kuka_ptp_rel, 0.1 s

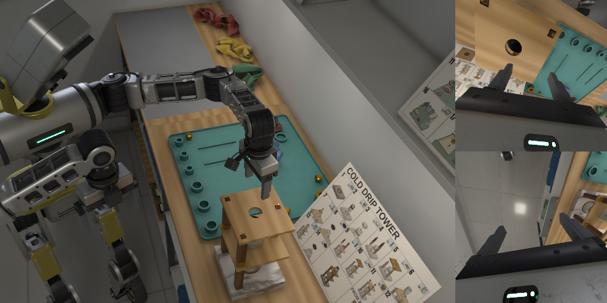R joints 105 11 -75 86 -76 108 -100, 403 4 362, 0 0 -100, 0 100 0, 110. L joints 103 52 -85 76 91 -108 102, 504 360 319, 1 6 -100, -98 21 0, 73. Torso joints 441. Base. Camera 1059 -234 1205, -54 48 -69, 63 77 4

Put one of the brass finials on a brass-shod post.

R: PTP_REL {A1 -0.01, A2 0.05, A3 0.01, A4 0.04, A5 0.00, A6 0.00, A7 0.00}
L: PTP_REL {A1 -0.73, A2 0.35, A3 0.39, A4 -2.85, A5 0.35, A6 0.48, A7 0.72}
